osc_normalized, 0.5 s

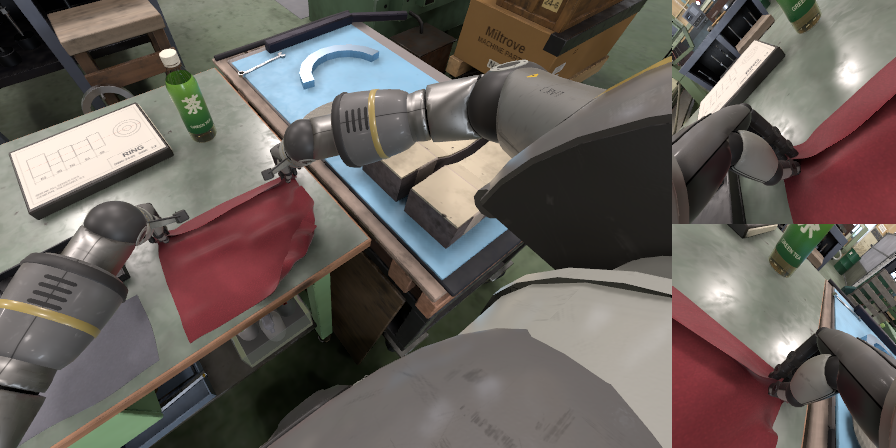R 653 -235 753, 1 0 -100, 100 -6 1, 0, tips 13 31 105, 20 41 105, 3 40 105, -10 38 102, -24 40 92. L 666 51 754, 1 -1 -100, -100 6 -2, 1, tips 13 -28 105, 18 -41 105, 3 -42 106, -10 -38 102, -23 -40 91. Camera 188 -41 1308, 44 -32 -84, -59 -81 0

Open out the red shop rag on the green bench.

[-0.001, -0.001, 0.207, 0.000, 0.000, 0.000, 1.00, 0.000, 0.007, 0.001, 0.000, 0.000, 0.000, 0.001, -0.006, -0.001, 0.000, 0.000, 0.000, 0.000, 0.000, 0.000, -0.004, 0.001, 0.224, 0.000, 0.000, 0.000, 1.00, 0.000, -0.006, -0.004, 0.000, 0.000, 0.000, 0.000, 0.000, 0.000, 0.000, 0.000, 0.000, 0.000, 0.000, 0.000]
